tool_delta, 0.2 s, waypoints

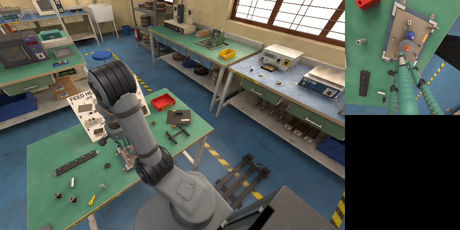R -250 668 399, 0 100 0, 99 0 15, 34. Base. Camera 762, 0 72 69, 100 0 0

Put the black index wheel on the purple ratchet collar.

R482454498500499506506 B500500500
